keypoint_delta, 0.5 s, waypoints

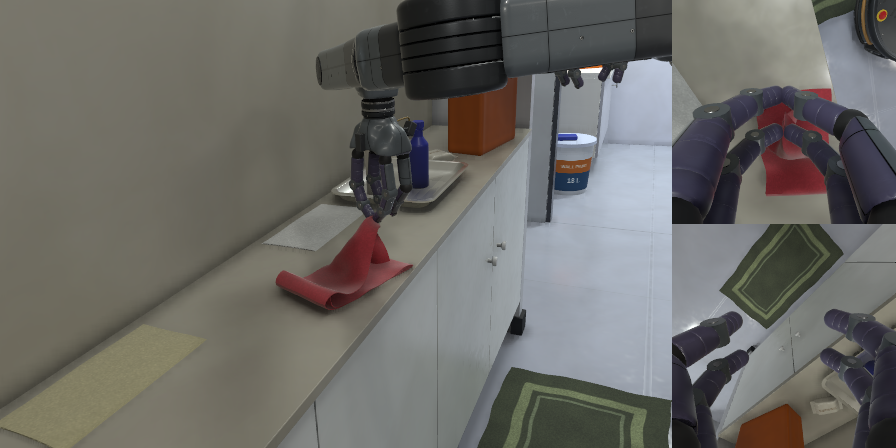R 547 196 1310, 0 100 0, -95 0 -31, 79, tips 22 -49 176, 22 49 176, -22 49 176, -22 -49 176. L 63 377 1042, 0 100 0, 64 0 -77, 0, tips 22 4 177, 22 -9 177, -22 -9 178, -22 9 178. Camera 1320, -2 36 93, 100 7 0

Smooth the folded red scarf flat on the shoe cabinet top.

R500500500504500501496500499t500499500i500500500m500500500r500500500 L501507501497500502497499501t500483491i500524488m500526487r500475487
